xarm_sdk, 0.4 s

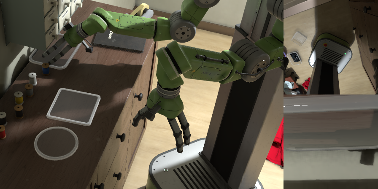R 519 -497 20, 50 -52 -69, 73 69 0, 126, tips 17 -96 131, 18 97 132, -18 96 133, -18 -97 132. L 499 239 231, 0 0 -100, 43 -91 0, 126, tips 18 74 147, 18 -74 147, -18 -74 147, -18 74 147. Camera 1053 946 1170, -41 -62 -67, -87 49 9
right.set_servo_cartesian([518.6, -497.1, 19.8, 179.8, 46.1, 133.1])
right.set_gripper_position(850)
right.move_thumb(17.4, -96.4, 130.8)
right.move_index(18.4, 97.3, 131.8)
right.move_middle(-18.4, 95.7, 132.7)
right.move_ring(-18.4, -96.7, 132.4)
left.set_servo_cartesian([498.7, 239.4, 231.5, -180.0, 0.1, 25.2])
left.set_gripper_position(850)
left.move_thumb(18.4, 74.0, 146.6)
left.move_index(18.4, -74.0, 146.6)
left.move_middle(-18.4, -74.0, 146.6)
left.move_ring(-18.4, 74.1, 146.5)

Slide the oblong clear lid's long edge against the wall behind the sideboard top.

right.set_servo_cartesian([490.8, -523.0, 15.2, 180.0, 45.9, 133.3])
right.set_gripper_position(849)
right.move_thumb(19.4, -95.4, 131.6)
right.move_index(18.4, 96.4, 132.1)
right.move_middle(-18.4, 96.7, 131.9)
right.move_ring(-18.4, -96.7, 132.1)
left.set_servo_cartesian([498.7, 238.4, 231.9, -180.0, 0.1, 25.1])
left.move_index(18.4, -74.1, 146.5)
left.move_middle(-18.4, -74.1, 146.5)
